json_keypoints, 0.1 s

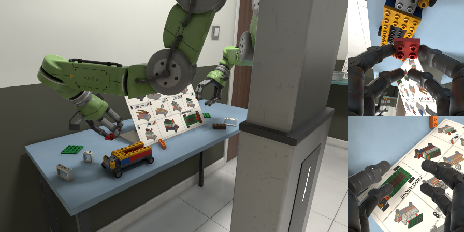R 356 -274 159, 16 58 -80, 42 69 58, 40, tips 19 -28 146, 18 28 146, -18 28 147, -18 -28 146. L 350 209 136, 4 -58 -82, 96 25 -13, 27, tips 18 22 147, 18 -21 146, -18 -9 143, -18 10 143. Base. Camera -284 539 413, 69 -66 -31, -69 -72 0
{"right": {"points": [337.4, -342.9, 255.0, 343.6, -294.5, 141.3, 369.2, -252.6, 176.6], "thumb": [18.6, -28.0, 146.3], "index": [18.4, 28.5, 146.3], "middle": [-18.4, 28.4, 146.6], "ring": [-18.4, -27.8, 146.5]}, "left": {"points": [345.3, 278.3, 234.2, 372.3, 215.0, 133.2, 327.6, 203.2, 139.4], "thumb": [18.4, 21.7, 146.6], "index": [18.4, -20.9, 146.4], "middle": [-18.4, -9.1, 142.8], "ring": [-18.4, 9.9, 142.8]}, "base": [0.0, 0.0, 0.000]}

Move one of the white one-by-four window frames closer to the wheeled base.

{"right": {"points": [332.9, -359.0, 253.3, 339.1, -322.8, 135.1, 358.8, -274.7, 166.5], "thumb": [18.6, -28.1, 146.3], "index": [18.4, 28.8, 147.1], "middle": [-18.4, 28.7, 146.7], "ring": [-18.4, -28.1, 146.5]}, "left": {"points": [338.6, 276.3, 228.0, 356.9, 218.6, 123.2, 325.5, 213.7, 125.2], "thumb": [18.4, 12.4, 143.7], "index": [18.4, -8.2, 142.4], "middle": [-18.4, -8.5, 142.7], "ring": [-18.4, 9.4, 142.7]}, "base": [-0.1, 0.0, 0.000]}
